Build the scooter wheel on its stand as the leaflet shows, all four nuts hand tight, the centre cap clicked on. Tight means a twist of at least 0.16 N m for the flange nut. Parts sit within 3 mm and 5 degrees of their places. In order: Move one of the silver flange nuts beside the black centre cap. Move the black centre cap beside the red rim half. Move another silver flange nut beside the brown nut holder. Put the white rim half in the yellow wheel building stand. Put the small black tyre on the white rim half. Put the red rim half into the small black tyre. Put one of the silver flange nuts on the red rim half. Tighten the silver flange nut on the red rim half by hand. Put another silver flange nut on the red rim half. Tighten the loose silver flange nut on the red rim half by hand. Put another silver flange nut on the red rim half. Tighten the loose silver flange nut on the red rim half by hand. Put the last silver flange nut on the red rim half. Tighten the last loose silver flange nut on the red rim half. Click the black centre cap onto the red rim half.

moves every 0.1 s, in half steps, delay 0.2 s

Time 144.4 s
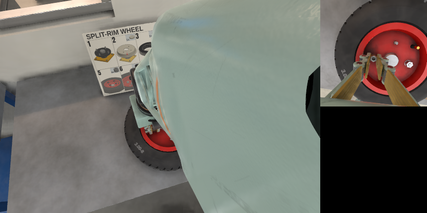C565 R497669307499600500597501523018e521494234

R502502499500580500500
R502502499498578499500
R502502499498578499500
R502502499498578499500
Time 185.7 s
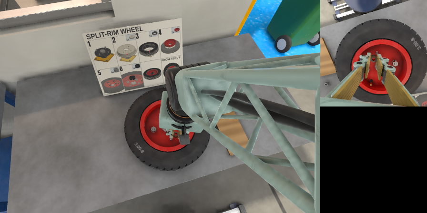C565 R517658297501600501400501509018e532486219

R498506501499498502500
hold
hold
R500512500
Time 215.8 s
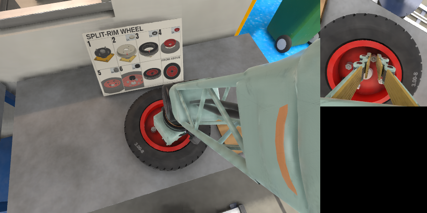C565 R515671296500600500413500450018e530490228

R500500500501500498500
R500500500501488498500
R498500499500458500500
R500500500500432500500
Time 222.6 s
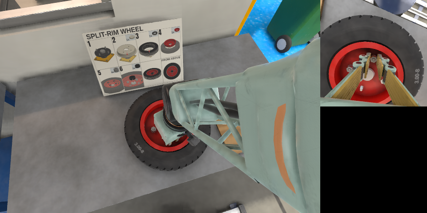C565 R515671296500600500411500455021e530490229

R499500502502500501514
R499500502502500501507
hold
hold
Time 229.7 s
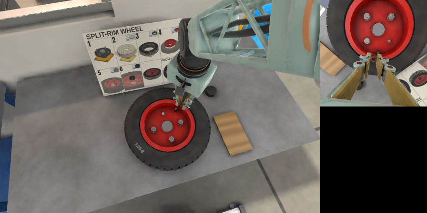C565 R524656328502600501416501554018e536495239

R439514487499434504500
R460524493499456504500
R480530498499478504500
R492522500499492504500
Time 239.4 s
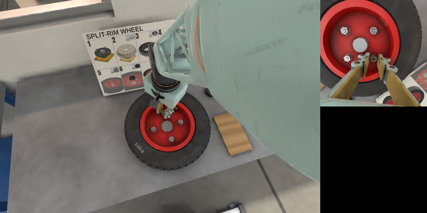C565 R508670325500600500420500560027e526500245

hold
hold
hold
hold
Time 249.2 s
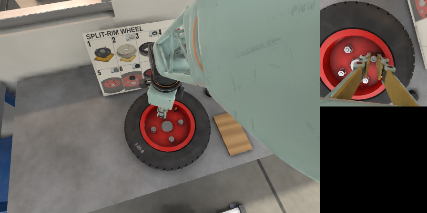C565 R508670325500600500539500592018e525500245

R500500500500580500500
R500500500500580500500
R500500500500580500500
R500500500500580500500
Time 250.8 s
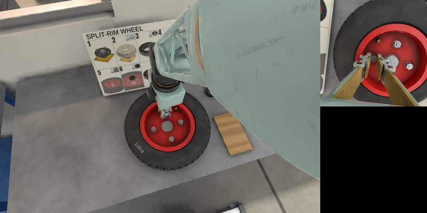C565 R508670325500600500526500404018e526500245

R502500501499580502500
R502500501500580500500
R502500501501580498500
R502500501501580498500
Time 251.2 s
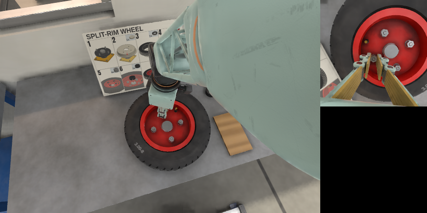C565 R508670325500600500465500406018e526501245

R500500500500580500500
R500500500500570500514
R502500501500540500508
hold
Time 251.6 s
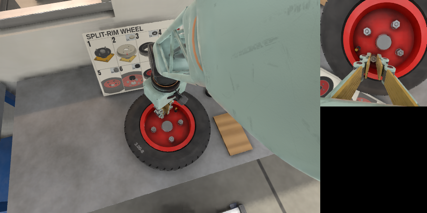C565 R508670325500600500417500444018e525501245

R500500500
R498500499500488500500
R498500499500458500500
R500500500500432500500
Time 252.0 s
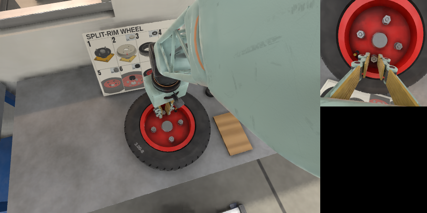C565 R508670325500600500409500459027e526501246

R500500500500420500500
R500500500500418500500
R500500500500420500500
R500500500500420500500
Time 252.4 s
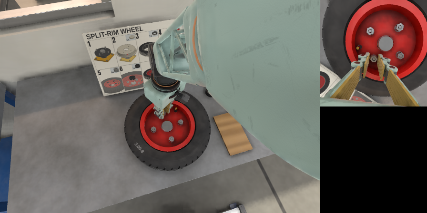C565 R508670325500600500435500424027e525501245

R500500500500420500500
R500500500500420500500
R500500500500420500500
R500500500500420500500
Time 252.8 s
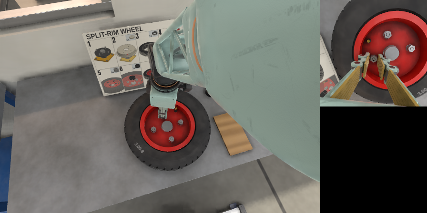C565 R508670325500600500492500400027e525501245

R500500500500420500500
R500500500500420500500
R500500500500420500500
R502500499500420500500
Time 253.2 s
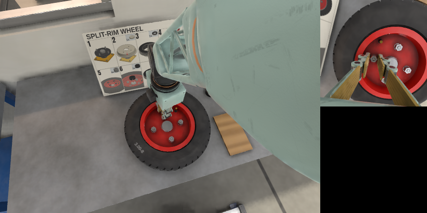C565 R508670325500600500552500414027e525500245

R502500499498420499500
R500500500498420499500
R498500501500420500500
R500500500500422500500
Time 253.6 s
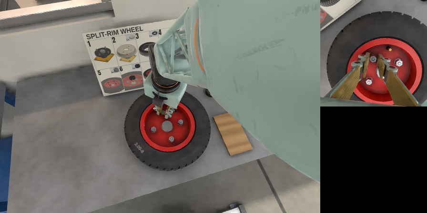C565 R508670325500600500592500460027e526500245

R500500500500420500500
R500500500500420500500
R500500500500420500500
R500500500500420500500
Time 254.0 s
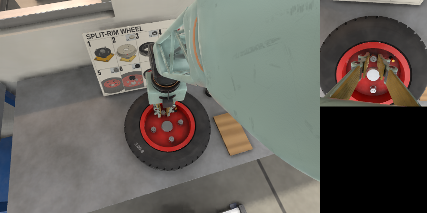C565 R508670325500600500598500521027e525501245

R500500500500420500500
R500500500500420500500
R500500500500420500500
R500500500500420500500
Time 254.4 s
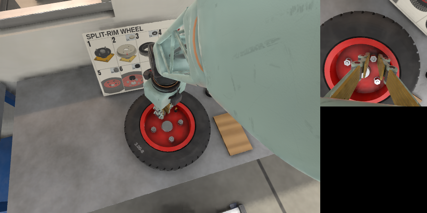C565 R508670325500600500568500573027e526500245

R500500500500420500500
R500500500500420500500
R500500500500420500500
R500500500500420500500
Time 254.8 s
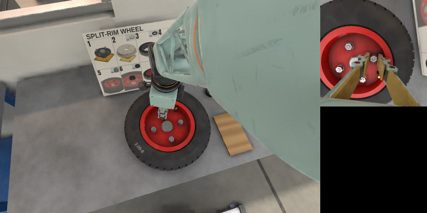C565 R508670325500600500513500599027e526500245

R500500500500420500500
R500500500500420500500
R500500500500420500500
R500500500500436500500
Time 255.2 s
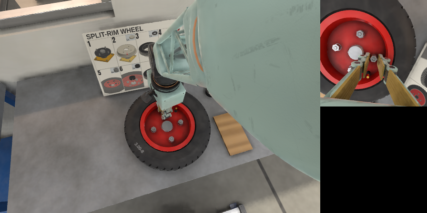C565 R508670325500600500453500588027e526500245

R500500500500468500500
hold
hold
R500500500500502500483
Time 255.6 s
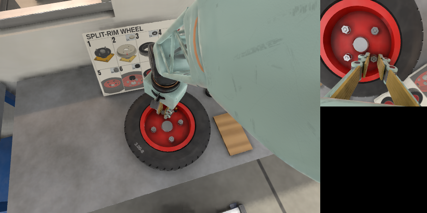C565 R508670325500600500419500558027e526500245

hold
hold
hold
hold
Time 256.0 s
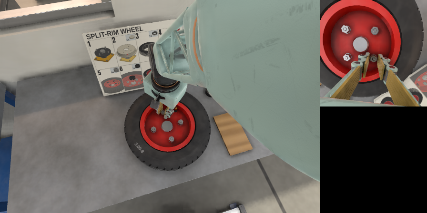C565 R508670325500600500419500558023e525501245

hold
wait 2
R500500500500534500500
R500500500500568500500
R500500500500580500500
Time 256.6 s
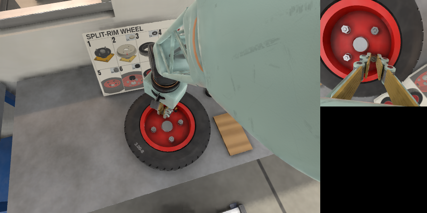C565 R508670325500600500421500561018e525501245

R500500500500580500500
R500500500500580500500
R500500500500580500500
R500500500500580500500
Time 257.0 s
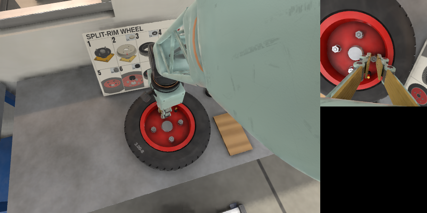C565 R508670325500600500470500595018e525501245

R500500500500580500500
R500500500500580500500
R500500500500580500500
R500500500500580500500
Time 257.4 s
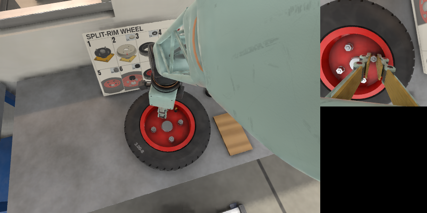C565 R508670325500600500531500595018e525501245

R500500500500580500500
R500500500500582500500
R500500500500582500500
R500500500500580500500
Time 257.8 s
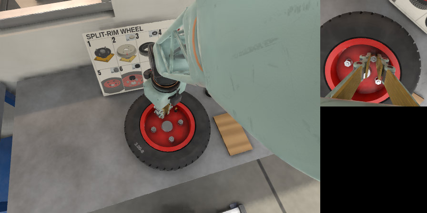C565 R508670325500600500580500559018e525501245

R500500500500580500500
R500500500500580500500
R502500501500580500500
R502500501500580500500
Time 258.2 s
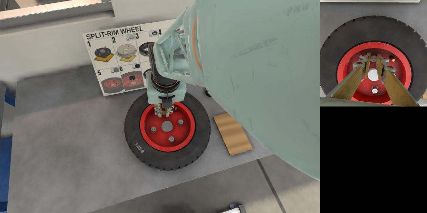C565 R508670325500600500600500501018e525501246

R502500501500580500500
R500500500500580500500
R500500500500580500500
R502500501500580500500
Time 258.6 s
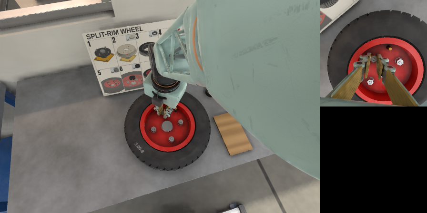C565 R508670325500600500582500443018e525501246

R502500501500580500500
R502500501501580498500
R502500501501580498500
R502500501500580500500
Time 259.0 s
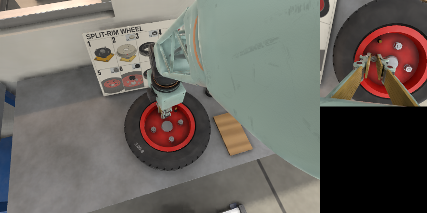C565 R508671325500600500534500406018e526501246

R502500501500580500500
R502500501500580500500
R502500501501580498500
R502500501500580500500
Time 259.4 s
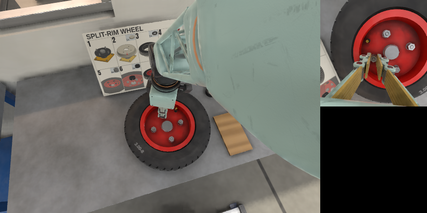C565 R508671325500600500473500404018e525501246

R502500501500580500500
R502500501500580500500
R502500499501570498515
R502500499501538498508
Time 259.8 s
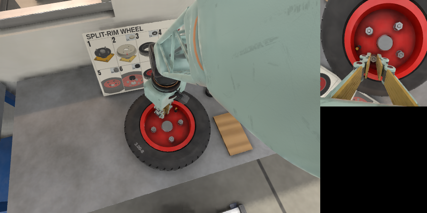C565 R508671325500600500422500438018e526501246

R501500498500512500500
R500500500
R500500500500488500500
R500500500500458500500
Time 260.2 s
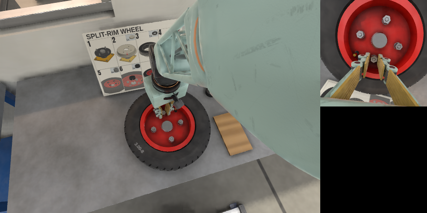C565 R508671325500600500408500460027e526501245

R500500500500432500500
R500500500500422500500
R500500500500420500500
R500500500500420500500
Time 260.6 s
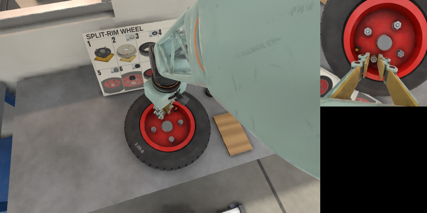C565 R508671325500600500429500430027e526501245

R500500500500420500500
R500500500500422500500
R500500500500422500500
R500500500500420500500
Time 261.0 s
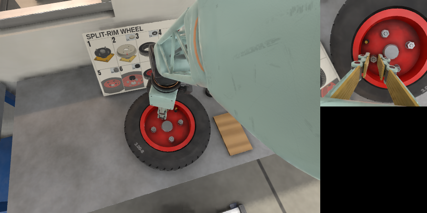C565 R508671325500600500483500402027e526501245

R500500500500420500500
R500500500500422500500
R500500500500422500500
R500500500500422500500
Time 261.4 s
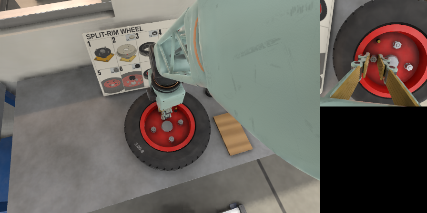C565 R508671325500600500542500409027e526501245

R500500500500422500500
R500500500500422500500
R500500500500422500500
R500500500500422500500
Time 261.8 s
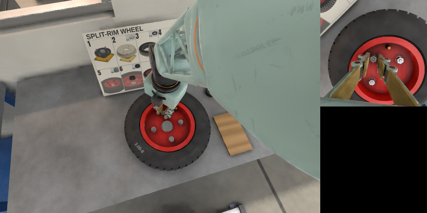C565 R508671325500600500586500450027e526501245

R500500500500420500500
R500500500500420500500
R500500500500422500500
R500500500500422500500
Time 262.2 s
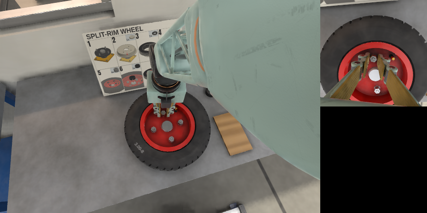C565 R508671325500600500600500508027e526501245

R500500500500422500500
R500500500500420500500
R500500500500422500500
R500500500500422500500
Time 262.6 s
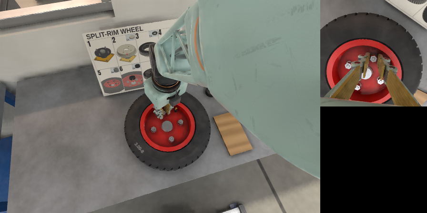C565 R508671325500600500577500564027e526501246

R500500500500420500500
R500500500500422500500
R500500500500446500500
R500500500500478500500
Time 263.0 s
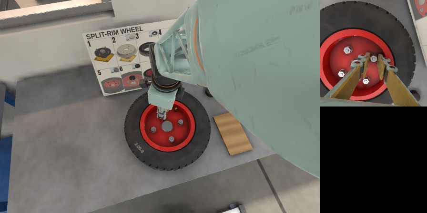C565 R508671325500600500526500596027e526501246

hold
R500500500500502500483
hold
hold
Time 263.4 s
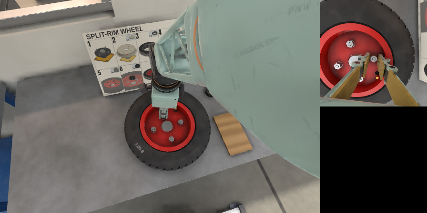C565 R508671325500600500509500600027e526501246

hold
hold
R500500500500524500500
R500500500500558500500
R500500500500576500500
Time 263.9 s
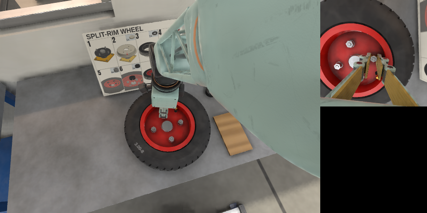C565 R508671325500600500510500599018e526501246

R500500500500578500500
R500500500500580500500
R500500500501580498500
R499500502501578498500
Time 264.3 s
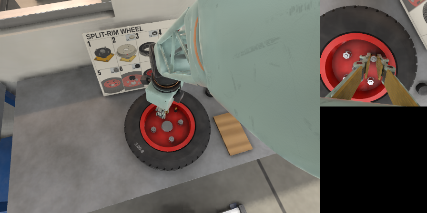C565 R508671325500600500558500581018e526501246

R499500502500578500500
R499500502501580502500
R499500502502580501500
R501500502500580500500
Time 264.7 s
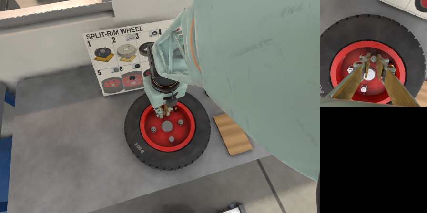C565 R508671325501600500594500533018e525501246

R501500502500578500500
R501500502500578500500
R502500501502580501500
R502500501502580501500
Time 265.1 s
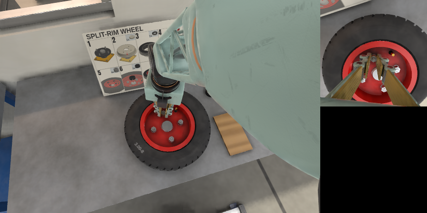C565 R508671325500600499596500473018e525501246

R502500501500580500500
R502500501500580500500
R502500501500580500500
R502500501501578498500
